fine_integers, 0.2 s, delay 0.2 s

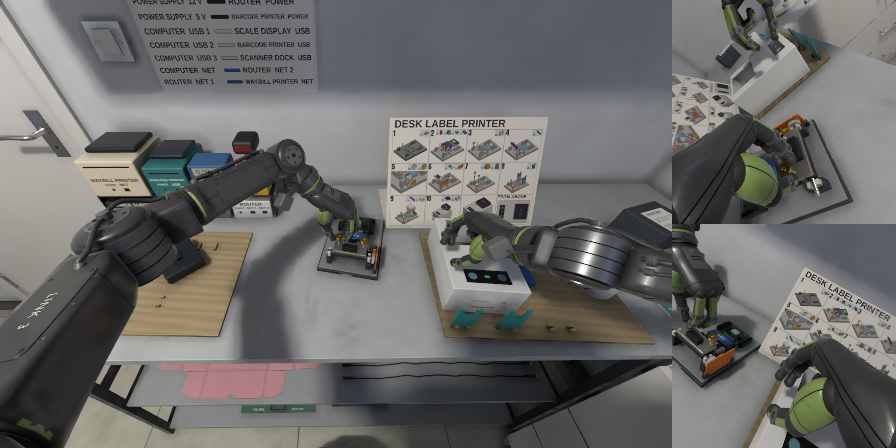R 462 -230 971, 23 26 -94, 96 8 26, 29, tips 15 25 125, 23 69 125, 6 69 125, -10 40 66, -22 39 59. L 559 -7 910, 0 -2 -100, 10 99 -2, 10, tips 15 -34 124, 24 -56 124, 6 -62 125, -10 -43 56, -22 -42 51. Base. Head 0 43. Camera 105 -1 1383, 73 0 -69, 0 -100 0
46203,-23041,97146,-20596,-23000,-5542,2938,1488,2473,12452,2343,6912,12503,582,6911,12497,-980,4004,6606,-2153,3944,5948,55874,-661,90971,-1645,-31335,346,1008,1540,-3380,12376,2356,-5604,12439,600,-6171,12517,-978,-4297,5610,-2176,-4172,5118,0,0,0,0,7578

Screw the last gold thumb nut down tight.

46191,-23052,97147,-20597,-23002,-5536,2938,1504,2481,12453,2346,6917,12501,586,6849,12493,-980,4005,6617,-2136,3945,5954,56446,-778,91049,558,-31450,302,997,1559,-3270,12382,2369,-5733,12456,601,-6271,12515,-1000,-4245,5571,-2110,-4084,5178,-15,-10,2,0,7582
